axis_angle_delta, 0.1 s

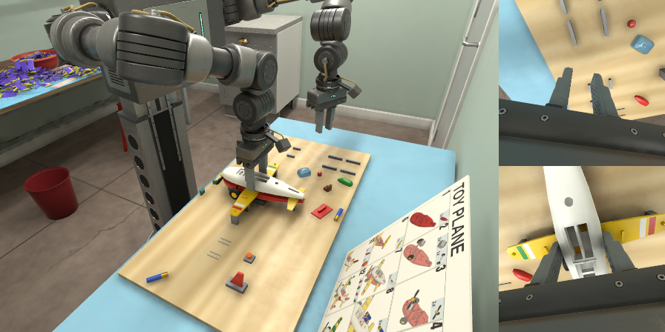R 462 -87 875, 0 0 -100, 18 -98 0, 56. L 497 193 918, 0 0 -100, -33 -94 0, 27. Camera 883 -587 1364, -55 62 -56, 77 64 -4

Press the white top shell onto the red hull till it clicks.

right position: 0.0 0.0 -0.3; rotation: 0.69 0.16 0.71 0.7; gripper: 4.6
left position: 0.0 0.0 0.0
